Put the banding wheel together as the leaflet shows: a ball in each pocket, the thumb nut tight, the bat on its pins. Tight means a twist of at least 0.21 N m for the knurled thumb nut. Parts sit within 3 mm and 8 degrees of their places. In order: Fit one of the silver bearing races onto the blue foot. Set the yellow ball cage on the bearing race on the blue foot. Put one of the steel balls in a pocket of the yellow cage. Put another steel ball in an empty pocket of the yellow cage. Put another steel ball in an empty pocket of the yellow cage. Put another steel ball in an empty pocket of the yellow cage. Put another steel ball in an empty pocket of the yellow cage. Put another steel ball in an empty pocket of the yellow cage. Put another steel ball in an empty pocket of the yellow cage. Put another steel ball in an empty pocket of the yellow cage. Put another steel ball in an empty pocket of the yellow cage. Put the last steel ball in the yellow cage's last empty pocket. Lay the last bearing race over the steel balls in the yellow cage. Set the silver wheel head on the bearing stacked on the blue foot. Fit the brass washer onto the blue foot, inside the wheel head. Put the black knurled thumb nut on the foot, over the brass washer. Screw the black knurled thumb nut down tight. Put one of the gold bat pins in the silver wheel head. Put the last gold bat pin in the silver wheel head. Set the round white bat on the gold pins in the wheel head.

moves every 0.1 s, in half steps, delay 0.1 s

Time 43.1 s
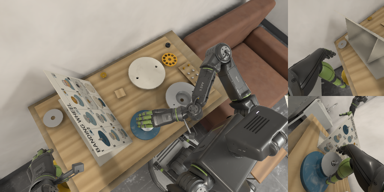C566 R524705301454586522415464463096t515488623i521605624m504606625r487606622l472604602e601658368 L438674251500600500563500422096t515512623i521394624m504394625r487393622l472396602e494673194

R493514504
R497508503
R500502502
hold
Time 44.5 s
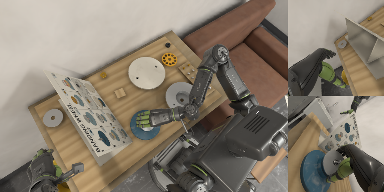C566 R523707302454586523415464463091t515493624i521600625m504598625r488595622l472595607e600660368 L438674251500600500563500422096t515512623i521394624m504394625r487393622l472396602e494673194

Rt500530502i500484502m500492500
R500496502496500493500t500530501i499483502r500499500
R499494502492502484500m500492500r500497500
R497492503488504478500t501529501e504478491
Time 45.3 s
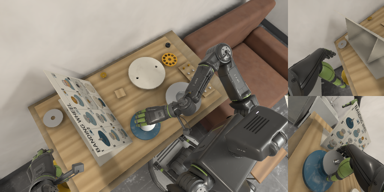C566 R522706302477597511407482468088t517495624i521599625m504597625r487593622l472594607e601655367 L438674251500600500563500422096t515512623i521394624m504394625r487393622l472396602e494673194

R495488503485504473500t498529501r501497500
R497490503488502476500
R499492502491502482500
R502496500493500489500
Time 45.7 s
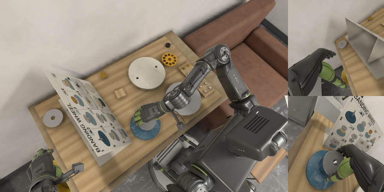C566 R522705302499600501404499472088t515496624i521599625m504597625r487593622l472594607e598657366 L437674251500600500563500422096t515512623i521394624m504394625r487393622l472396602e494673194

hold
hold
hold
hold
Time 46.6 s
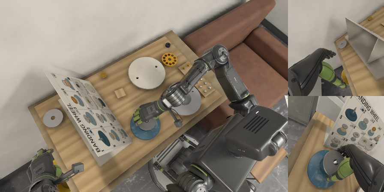C566 R522706302500600499404500472088t515496624i521599625m504597625r487593622l472594607e598658366 L438674251500600500563500422096t515512623i521394624m504394625r487393622l472396602e494673194

R504510499
R504514499
R502498500500500500500
hold
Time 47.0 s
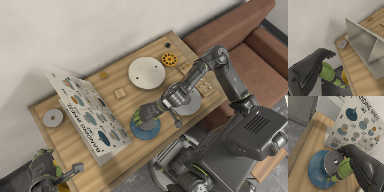C566 R522706302500600499404500472088t514496624i521599625m504598625r487593622l472594607e598658366 L438674251500600500563500422096t515512623i521394624m504394625r487393622l472396602e494673194

hold
Rt502528501m501492500
hold
hold
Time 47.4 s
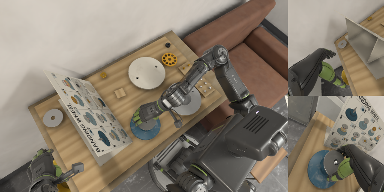C566 R522706302500600499404499472088t515496624i521599625m504598625r487593622l472594607e598658366 L438674251500600500563500422096t515512623i521394624m504394625r487393622l472396602e494673194

R504498501502500500500
R504500501
R502502501
R502506501
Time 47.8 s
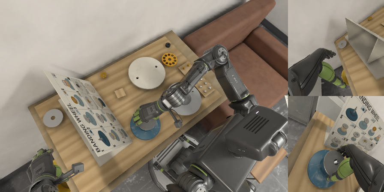C566 R522706302500600500404500472088t516496624i521599625m504598625r487593622l472594607e598658366 L438674251500600500563500422096t515512623i521394624m504394625r487393622l472396602e494673194

R502510501
R502514501
R502498501
hold
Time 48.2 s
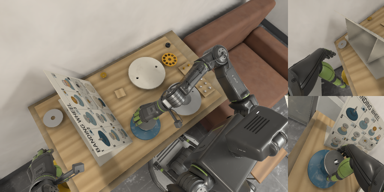C566 R522706302500600500404500472087t516496624i522599625m504598625r487593622l472594607e597658366 L438674251500600500563500422096t515512623i521394624m504394625r487393622l472396602e494673194

hold
Rt499527501i498483502r501496500
hold
hold
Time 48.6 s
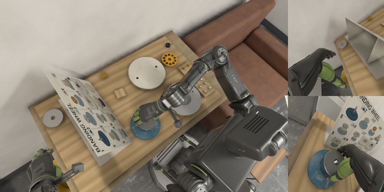C566 R522706302500600500404500472087t516496624i521599625m504597625r487593622l472594607e598658366 L438674251500600500563500422096t515512623i521394624m504394625r487393622l472396602e494673194

hold
R502498500
R501500498
R501504498
R502508500
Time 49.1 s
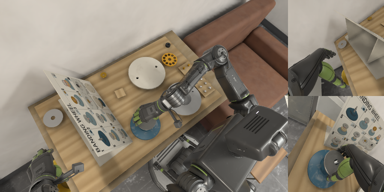C566 R522707302500600500404500472087t515496624i521599625m504597625r487593622l472594607e597658366 L438674251500600500563500422096t515512623i521394624m504394625r487393622l472396602e494673194

R502512500
R502498500
hold
hold
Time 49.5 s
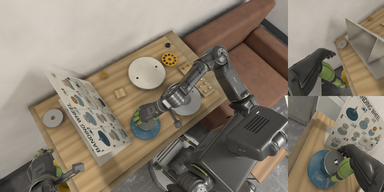C566 R522707302500600500404500472087t515496624i521599625m504597625r487593621l472594607e597658366 L438674251500600500563500422096t515512623i521394624m504394625r487393622l472396602e494673194

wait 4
R502500500
R502502500
hold
R502504501
hold
R502502500
R502500501
hold
R504498501
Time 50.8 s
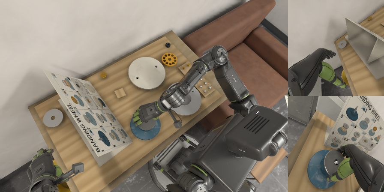C566 R522707302500600500404500472087t515496624i521599625m504597625r487593621l472594607e597658366 L438674251500600500563500422096t515512623i521394624m504394625r487393622l472396602e494673194

R504496499t499527501i498485502r501495501
R504498499
R504500499
R504504499t500527501r501496500
hold
R504504499
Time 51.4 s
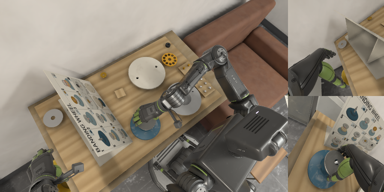C566 R522707302500600500404500472087t514496624i521599625m504597625r487593622l472594607e597658366 L438674251500600500563500422096t515512623i521394624m504394625r487393622l472396602e494673194

hold
R502502500
R500500498
hold
R500498500
R500498502
R500498502
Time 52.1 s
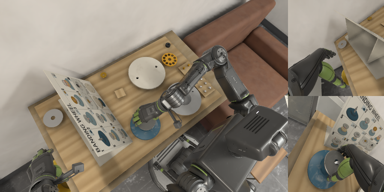C566 R521707302500600500404500472087t515496624i521599625m504597625r487593622l472594607e597659366 L438674251500600500563500422096t515512623i521394624m504394625r487393622l472396602e494673194

R501496504
R501498504
R503500503
R504502501
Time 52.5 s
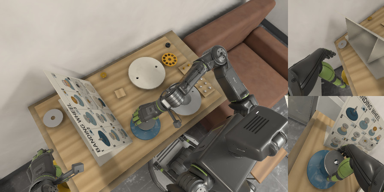C566 R521707302500600500404500472087t515496624i521599625m504597625r487593622l472594607e597659366 L438674251500600500563500422096t515512623i521394624m504394625r487393622l472396602e494673194

R502504501
R502506501
R506506500
R506502500
R507500502
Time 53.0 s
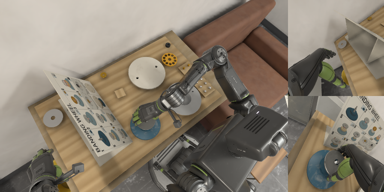C566 R521707302500600500404500472087t515497624i521599625m504597625r487594622l472594607e597659366 L438674251500600500563500422096t515512623i521394624m504394625r487393622l472396602e494673194

R505502503
R502502501
R502504500
hold
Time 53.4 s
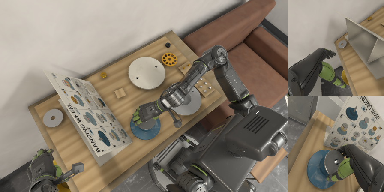C566 R521707302500600500404500472087t515496624i521599625m504597625r487593622l472594607e597659366 L438674251500600500563500422096t515512623i521394624m504394625r487393622l472396602e494673194

R502506500
R506504499
R506502499
R504502499
hold
R504504499
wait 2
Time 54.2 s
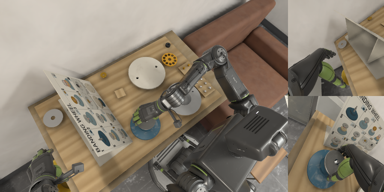C566 R521707302500600500404500472087t515496624i520599625m504597625r487594622l472594607e597659366 L438674251500600500563500422096t515512623i521394624m504394625r487393622l472396602e494673194

R505504497
R507502494
R509500494t501526501i500484502m501492501
R509498494
R505498495
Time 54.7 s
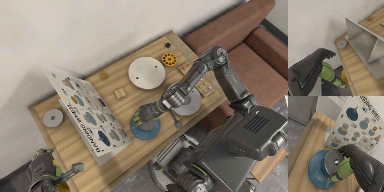C566 R522707301500600500404500472087t515496624i521599625m504597626r487594622l472594607e597659366 L438674251500600500563500422096t515512623i521394624m504394625r487393622l472396602e494673194

R501496496
R497492497
R500494498
R502498500
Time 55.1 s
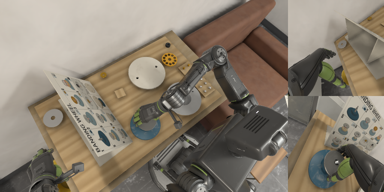C566 R522707301500600500404500472087t515496624i521598625m504597626r487593622l472594607e597659366 L438674252500600500563500422096t515512623i521394624m504394625r487393622l472396602e494673194

R502500500
R502502500t502527502i498486502m500493500r500496501
R502504500
R502504500
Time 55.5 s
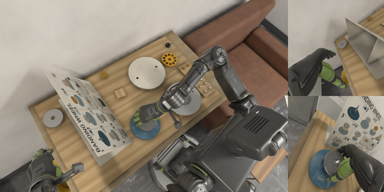C566 R522709302500600500404500472087t516495624i521599625m504597626r487593622l472594607e597660366 L438674251500600500563500422096t515512623i521394624m504394625r487393622l472396602e494673194

R502504500
R502504500t500527501r501498500
R502504500500502502500
R504504499
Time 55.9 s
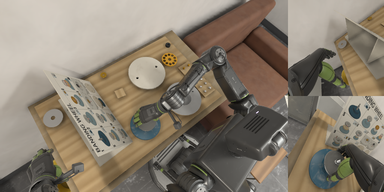C566 R522710302500600500404500472087t516496624i521599625m504597626r487593622l472594607e597660366 L438674251500600500563500422096t515512623i521394624m504394625r487393622l472396602e494673194

R502504500
R502504500
R502504500
R502504501500500502500
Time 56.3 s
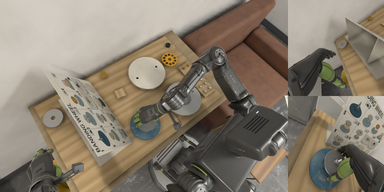C566 R522712302499600500404500472087t516496624i521599625m504597626r487593622l472594607e596661367 L438674251500600500563500422096t515512623i521394624m504394625r487393622l472396602e494673194

R504504501
R502504500t498526501i499485502r501497500
R502504500
R504504501
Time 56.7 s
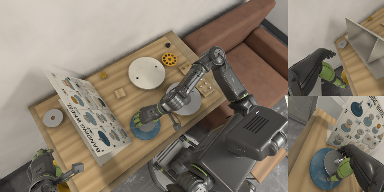C566 R522714302499600501404499472087t515496624i521599625m504597626r487593622l472594607e596662367 L438674251500600500563500422096t515512623i521394624m504394625r487393622l472396602e494673194

R502504501
R502504500
R502504500502500501500
R502504501
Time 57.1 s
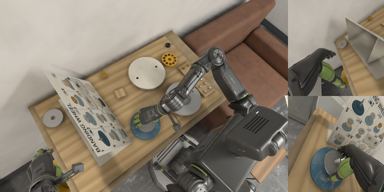C566 R522716302498600501404499472087t515496624i521599625m504597626r487593622l472594607e596663367 L438674251500600500563500422096t515512623i521394624m504394625r487393622l472396602e494673194

R502504501
R502506501
R502508501500500500500
R502510501499500502500
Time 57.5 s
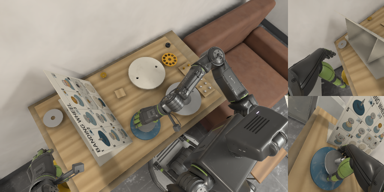C566 R522716302497600501404498472087t515496624i521599625m504597626r487593622l472594607e596663367 L438674251500600500563500422096t515512623i521394624m504394625r487393622l472396602e494673194

hold
R504508501
R504506501
R502506501501500498500
R502506501503502495500
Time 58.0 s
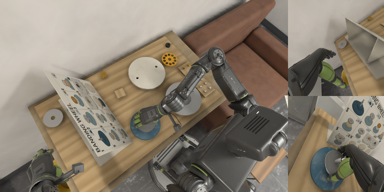C566 R522716302497600501404497473087t515496624i521599625m504597626r487593622l472594607e596663367 L438674251500600500563500422096t515512623i521394624m504394625r487393622l472396602e494673194

R502498501500500500500
hold
R502500501499500502500
hold
